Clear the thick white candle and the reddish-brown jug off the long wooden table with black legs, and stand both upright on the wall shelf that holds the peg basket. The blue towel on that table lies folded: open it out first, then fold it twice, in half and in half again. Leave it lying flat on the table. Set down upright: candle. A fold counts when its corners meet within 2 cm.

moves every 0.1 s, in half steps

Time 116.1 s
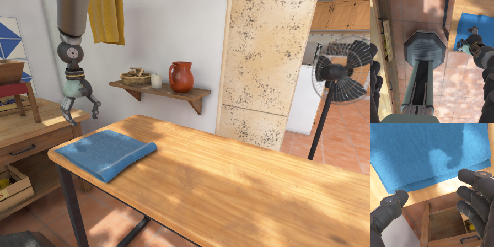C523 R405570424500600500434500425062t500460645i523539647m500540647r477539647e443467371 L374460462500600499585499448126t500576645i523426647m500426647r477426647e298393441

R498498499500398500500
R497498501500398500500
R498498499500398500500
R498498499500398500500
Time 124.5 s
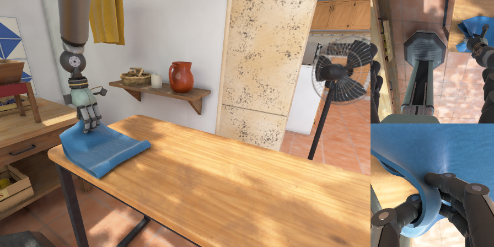C523 R413575417507600495583492444001t500495641i523500643m500513647r477509646e443465371 L374460462500600499585499448126t500576645i523426647m500426647r477426647e297393442

R556444451505502507500
R570466439503500506500e508482382
R573508438503500506500e500508401
R564550449t500514493e496534426 Le506504497
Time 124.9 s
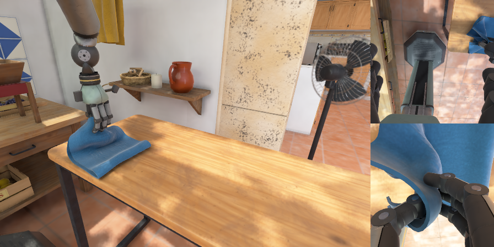C523 R428572405502600499583498444001t500495642i523499643m500513647r477509645e445462347 L374460461500600499585499448126t500576645i523426647m500426647r477426647e297393442

R553570457501500503500
R542570467
R526550476502500501500m500484494r500490496
R509520489
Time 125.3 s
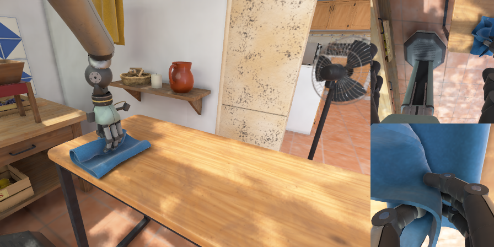C523 R436584399500600499583499444001t500495642i523499642m500514647r477509646e445469340 L375460462500600499585499448126t500576645i523426647m500426647r477426647e297393442

hold
hold
R496500500
hold
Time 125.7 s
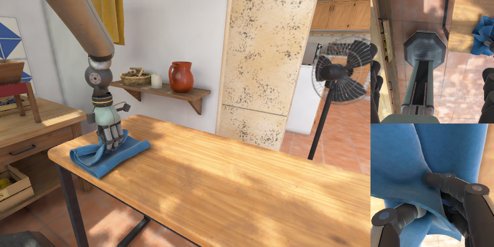C523 R437584399500600500583500444002t500495642i523500643m500514648r477509646e444469340 L374460462500600499585499448126t500576645i523426647m500426647r477426647e297393442

hold
hold
hold
hold
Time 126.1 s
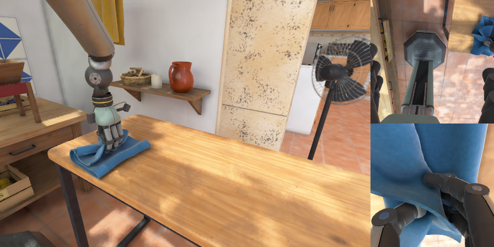C523 R437584399500600500583500444002t500495642i523500643m500514648r477509646e444469340 L374460462500600499585499448126t500576645i523426647m500426647r477426647e297393442

hold
hold
hold
hold
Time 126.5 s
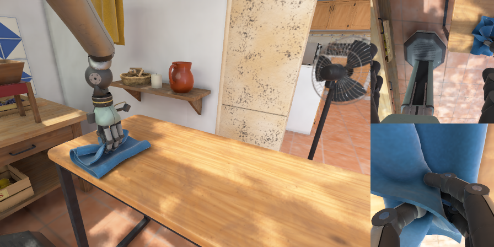C523 R437584399500600500583500444002t500495642i523500643m500514648r477509646e444469340 L374460462500600499585499448126t500576645i523426647m500426647r477426647e297393442

hold
R507496492491500488500
R517494487484500477500
R512494491488500481500t500505497i500506501m500491496r500496498
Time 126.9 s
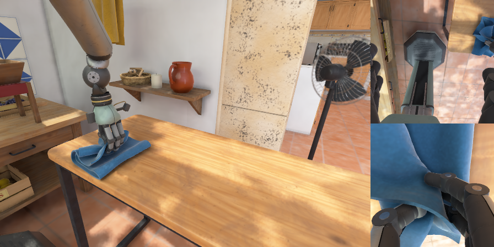C523 R439584397510599493582488445001t500496642i523500643m500514648r477510646e445469343 L374460462500600499585499448126t500576645i523426647m500426647r477426647e297393442

Rt500487502i500517503m500504498r500509500
Rt500476503i500523503m500514498r500518500
Rt500473504m500516499
Rt500478502i500517501r500514500
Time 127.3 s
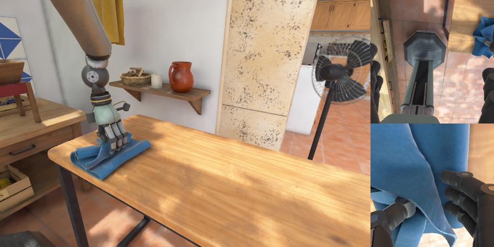C523 R440584397512599492582486444032t500477644i523521646m500526646r477524646e445469345 L374460462500600499585499448126t500576645i523426647m500426647r477426647e297393441

Rt500484501i500510501m500506500r500507500
Rt500488500
R500498500t500491500
R514494487
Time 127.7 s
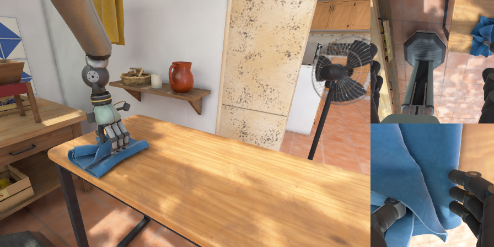C523 R440584397512599492582486445047t500465645i523528647m500529646r477529646e445469345 L374460462500600499585499448126t500576645i523426647m500426647r477426647e297393442

R530488476t500497500e495504465
R539486469
R539482469t500498500i500506500m500505500r500505500
R530468476502500504500t500497500i500509500m500509500r500509500
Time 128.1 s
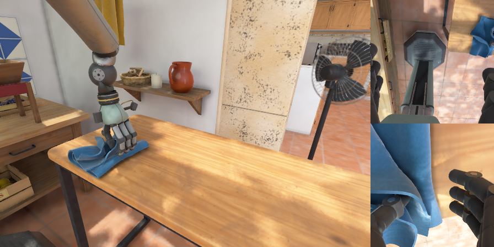C523 R449580391511599493582487445051t500462645i523530647m500531646r477531646e444468336 L375460462500600499585499448126t500576645i523426647m500426647r477426647e297393442

R522452483506500510500t500494500i500512500m500512500r500512500
R513434489510500515500t500494500i500511500m500511500r500511500
R507428492512500516500m500507500
R500452496507500511500
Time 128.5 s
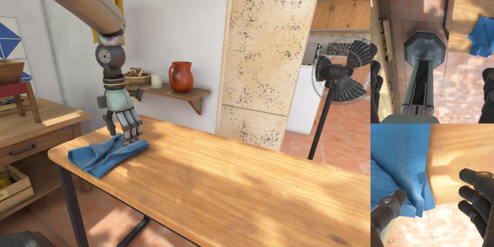C523 R452569389502600499583498444067t500457645i523541647m500542646r477542646e441466324 L374460462500600499585499448126t500576645i523426647m500426647r477426647e297393442

hold
hold
hold
hold
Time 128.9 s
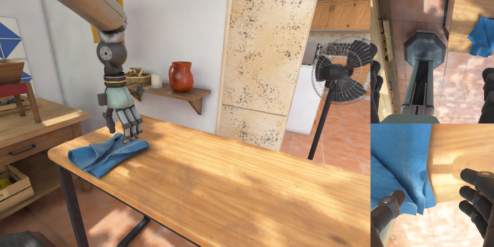C523 R452567389500600500583500444069t500456645i523543647m500543646r477543646e440466323 L374460462500600499585499448126t500576645i523426647m500426647r477426647e297393442

hold
hold
hold
R498498499
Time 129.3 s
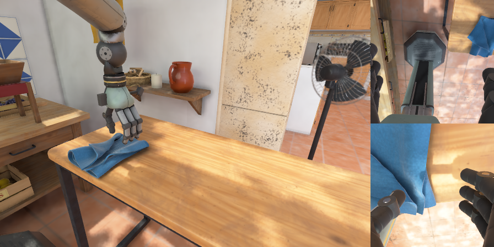C523 R452567389500600500583500444069t500456645i523543647m500543646r477543646e440466323 L374460462500600499585499448126t500576645i523426647m500426647r477426647e297393442

R488498514497498494500
R467498534490492481500
R450496550485488470500
R444496557482488467500
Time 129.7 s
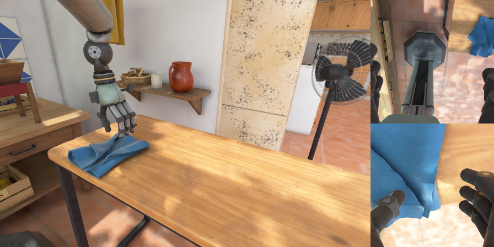C523 R445567396515599493585483450069t500456645i523543647m500543646r477543646e444465334 L374460462500600499585499448126t500576645i523426647m500426647r477426647e297393442

R445498558483488469500e515486650
R446500557483488469500e501472669
R448498553484488468500e482468683 Le505502499
R451498548485488470500e460472685
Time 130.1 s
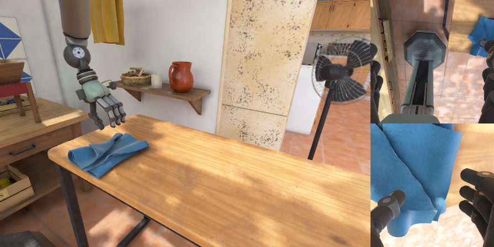C523 R434567407538591484582458461069t500456645i523543647m500543646r477543646e444461369 L375460462500600499585499448126t500576645i523426647m500426647r477426647e297393441

R450504550486488473500e442478677
R447514552486490476500e421496669 Le505506499
R444526557490494481500e410504651
R443544559496496491500e407510624
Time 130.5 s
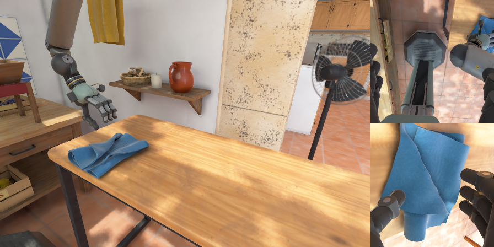C523 R424571419553582479576443470069t500456645i523543647m500543646r477543646e428459404 L374460462500600499585499448126t500576645i523426647m500426647r477426647e297393442

R449548552499498497500e418510594
R471528527e454506547
R489506507
hold
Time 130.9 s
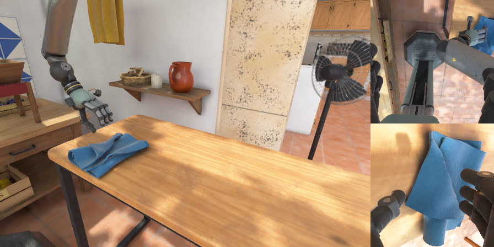C523 R418577424554582479576442470069t500456645i523543647m500543646r477543646e416460417 L374460462500600499585499448126t500576645i523426647m500426647r477426647e297393442

hold
R489508475
R477518452
R475524444
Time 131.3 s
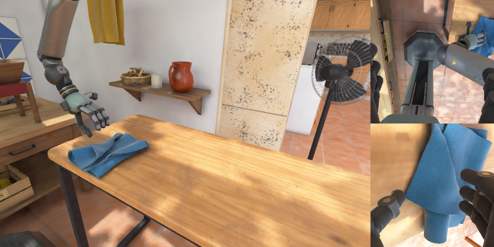C523 R416580417553582479576443470069t500456645i523543647m500543646r477543646e417462416 L374460462500600499585499448126t500576645i523426647m500426647r477426647e297393442

R479524449
R487522458
R496520467
R499512481
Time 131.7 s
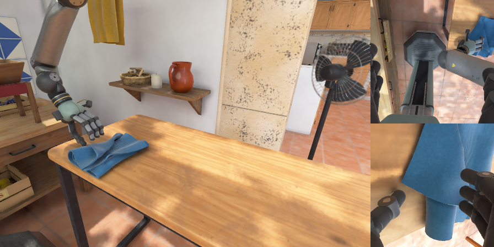C523 R414585409553582479576443470069t500456645i523543647m500543646r477543646e417467416 L374460462500600499585499448126t500576645i523426647m500426647r477426647e297393442

hold
hold
hold
hold
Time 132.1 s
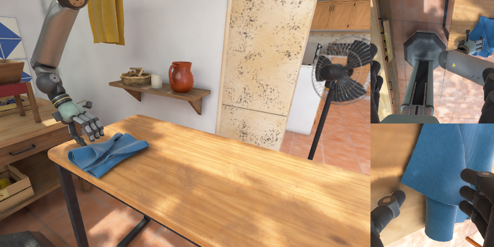C523 R414585409553582479576443470069t500456645i523543647m500543646r477543646e418468415 L374460462500600499585499448126t500576645i523426647m500426647r477426647e298393442

R502496492499500486500
R508492486497500473500e443526546
R509492492497500473500
R513492501498500480500
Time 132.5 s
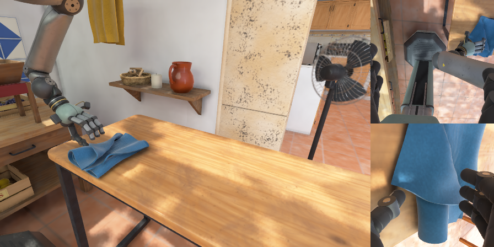C523 R417584407566572478566431471069t500456645i523543647m500543646r477543646e410471422 L374460462500600499585499448126t500576645i523426647m500426647r477426647e298393442

R517496507
R520496514
R520490514
R514482512
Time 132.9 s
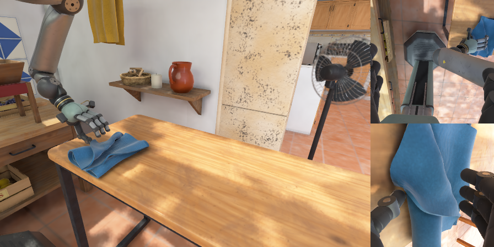C523 R421583410567570477565429472069t500456645i523543647m500543646r477543646e409471422 L374460462500600499585499448126t500576645i523426647m500426647r477426647e298393442

R509476512
R507472511
R507470508
R506470506e501474498
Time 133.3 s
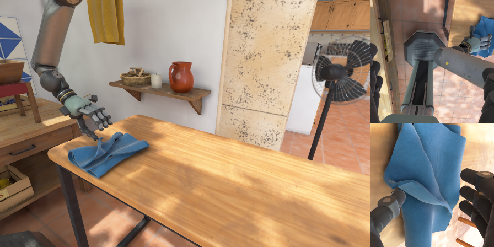C523 R423577412567571478565429471069t500456645i523543647m500543646r477543646e411466421 L374460462500600499585499448126t500576645i523426647m500426647r477426647e297393442

R502480504e496480502
hold
hold
R498498499
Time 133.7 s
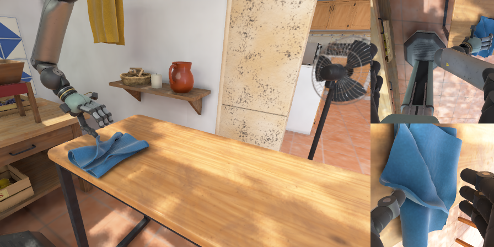C523 R424575413567570478565429472069t500456645i523543647m500543646r477543646e411463421 L374460462500600499585499448126t500576645i523426647m500426647r477426647e298393441

hold
hold
hold
hold
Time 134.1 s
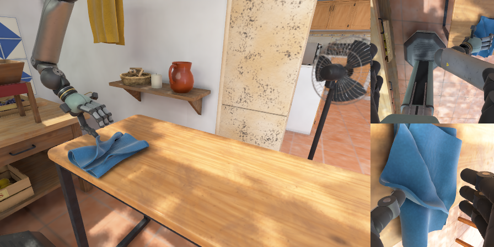C523 R424575413567570478565429472069t500456645i523543647m500543646r477543646e411463421 L374460462500600499585499448126t500576645i523426647m500426647r477426647e298393441

R515492506
R532486512
R540486507e528492475
R544490500e534498469
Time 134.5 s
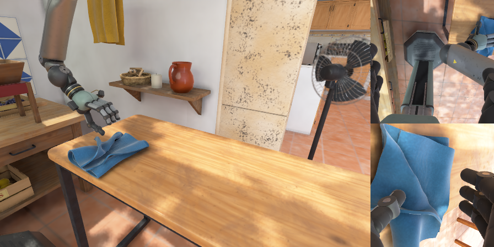C523 R429573415567570478565429472069t500456645i523543647m500543646r477543646e415460418 L374460462500600499585499448126t500576645i523426647m500426647r477426647e298393441

R544494496e535496467
R547494495501500498500e532500468
R545498494e530502469
R540500495e526502471
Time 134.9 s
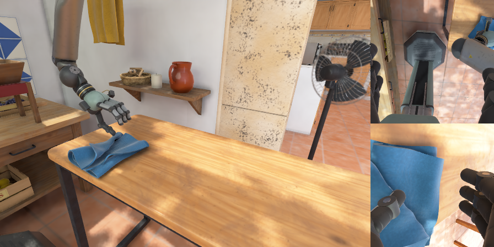C523 R441573414568570478564429471069t500456645i523543647m500543646r477543646e422460411 L374460462500600499585499448126t500576645i523426647m500426647r477426647e297393441

R524498498500500500500e514500483
R507496500e507500492
hold
hold
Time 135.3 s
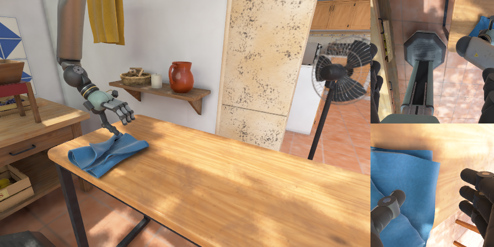C523 R443573414567570478564429471069t500456645i523543647m500543646r477543646e424460408 L374460462500600499585499448126t500576645i523426647m500426647r477426647e297393441

hold
hold
R458480501e476490525
R423466502502500501500e461474540
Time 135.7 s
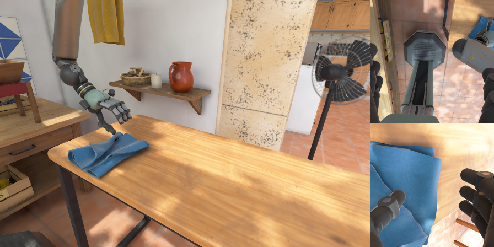C523 R438571414567571478565429471069t500456645i523543647m500543646r477543646e423459410 L375460462500600499585499448126t500576645i523426647m500426647r477426647e297393441

R427470502505500512500e488464509
R456484500508502526500
R474494497511504532500
R480498495513504533500e556478419
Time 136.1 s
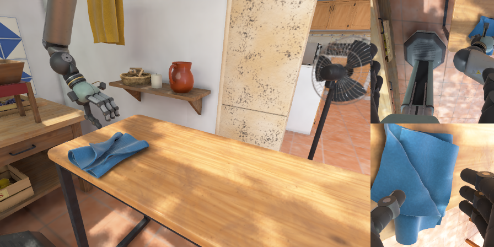C523 R428568414553583482575444466069t500456645i523543647m500543646r477543646e425451406 L374460462500600499585499448126t500576645i523426647m500426647r477426647e297393441

R479498497513504533500e556486412
R475498499512502535500e549492411
R472498500513502533500e548504405
R470498499513504533500e545520399
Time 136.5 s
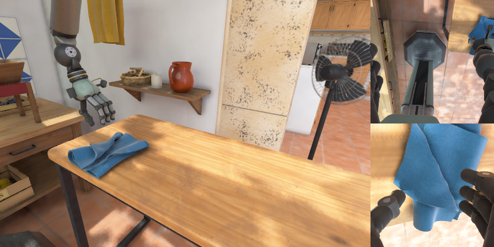C523 R423568414531595489586468460069t500456645i523543647m500543646r477543646e437449386 L374460462500600499585499448126t500576645i523426647m500426647r477426647e297392442

R474500497510504534500e540530396
R476500498512502535500e531536398
R476500498513502533500e524538403
R476500498512504530500e515536414
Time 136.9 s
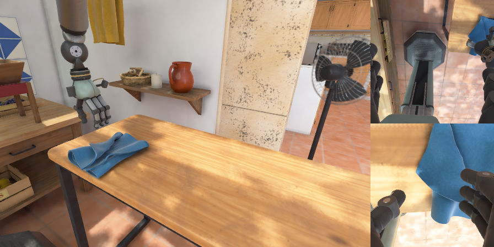C523 R417568414506600497590494456069t500456645i523543647m500543646r477543646e444456365 L375460462500600499585499448126t500576645i523426647m500426647r477426647e297393442

R483500497508502518500
R493498500503500506500
hold
hold
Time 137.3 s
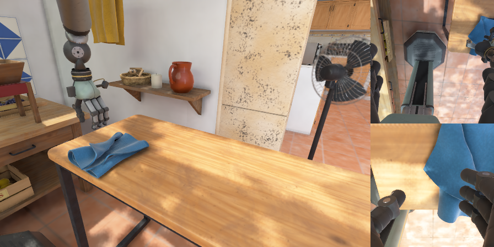C523 R416568414500600500590500456069t500456645i523543647m500543646r477543646e445459358 L374460462500600499585499448126t500576645i523426647m500426647r477426647e297393441

R497500498500546500500t500502500i500498500m500498500r500498500
R498500496500590500500t500505500i500495500m500495500r500495500
R499498497501606498500
R498496499501608498500t500505500i500495500m500495500r500495500e501506498
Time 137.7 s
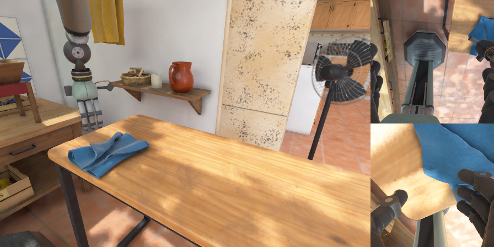C523 R416568414500600500547500412062t500459645i523539647m500539646r477539646e445461357 L375460462500600499585499448126t500576645i523426647m500426647r477426647e298393441

R497498501501610498500t500505500i500495500m500495500r500495500
R497498501500610500500t500505500i500495500m500495500r500495500
R496498500500608500500t500501500i500499500m500499500r500499500e500508500
R497498498501608498500t500506500i500497500m500497500r500497500
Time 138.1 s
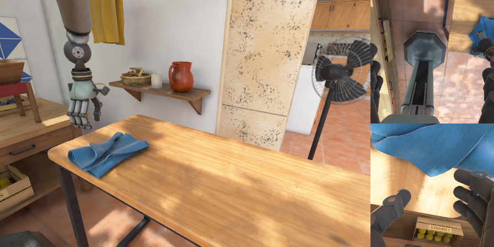C523 R416568414500600499468499405054t500463645i523535647m500535647r477535646e445462357 L374460462500600499585499448126t500576645i523426647m500426647r477426647e297393442

R498498499501608498500t500501500i500498500m500499500r500499500
R498498499503608499500t500503500m500498500e498504499
R498498499503608499500t500507499i500495499m500495499r500496500
R497498501501608498500t500500501i500499500m500499500r500499500
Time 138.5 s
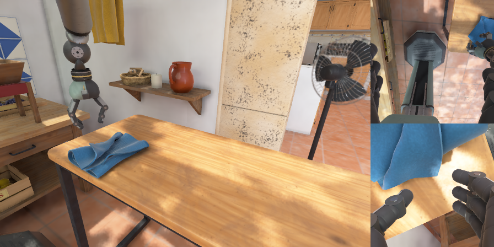C523 R416568414500600500415500448050t500466645i523533647m500533646r477534646e445464356 L374460462500600499585499448126t500576645i523426647m500426647r477426647e297392442

R498498499500610500500t500499500
R498498499500608500500e502506501
R497500498500608500500i500501500
R496498500501608498500
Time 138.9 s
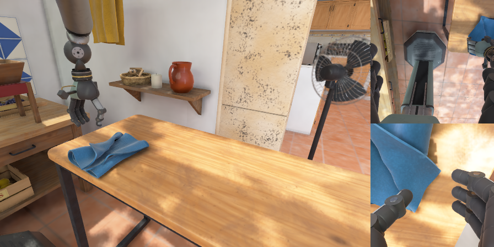C523 R416569414500600499407500536050t500465645i523532647m500533646r477533646e445465355 L374460462500600499585499448126t500576645i523426647m500426647r477426647e297393442

R497498498501610498500e501504498
R498498499501608498500
R497498501503608499500
R496498500503610499500e500504500
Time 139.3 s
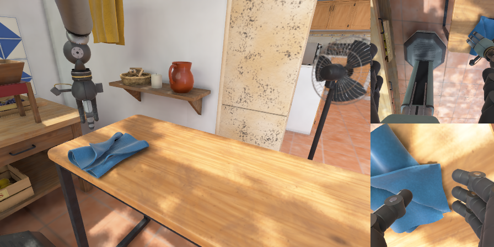C523 R416568414500600500452500588050t500465645i523533647m500533647r477533646e445467355 L374460462500600499585499448126t500576645i523426647m500426647r477426647e297393442

R497498498500610500500
R498498499500600500500
R497498501500562500500
R497498501500522500500
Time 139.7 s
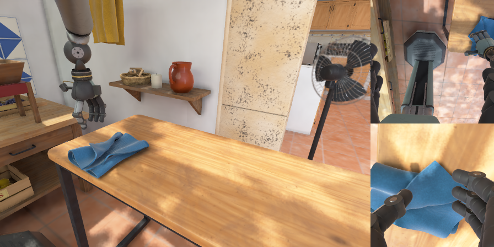C523 R416568414500600499519501598050t500465645i523533647m500533647r477533646e445468354 L374460462500600499585499448126t500576645i523426647m500426647r477426647e297393441

hold
R497498498501500498500
hold
hold
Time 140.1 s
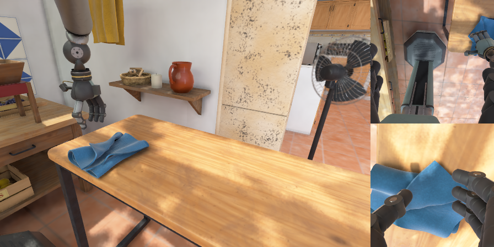C523 R416568414500600500520500598050t500465645i523533647m500533647r477533646e445468354 L374460462500600499585499448126t500576645i523426647m500426647r477426647e297393441

R494502494512506495500
R491506492525512489500
R488508489530516485500
R488508489530516485500
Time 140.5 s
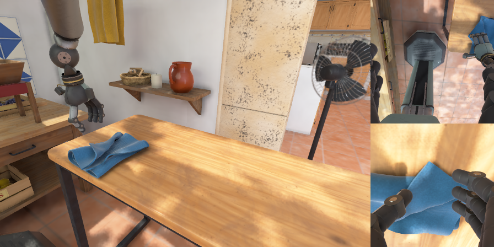C523 R415570413509598516528482594050t500465645i523533647m500533647r477533646e445470346 L374460462500600499585499448126t500576645i523426647m500426647r477426647e297393441

R487508490531514486500
R486508492530514488500
R484508491530514488500
R486508492529514487500
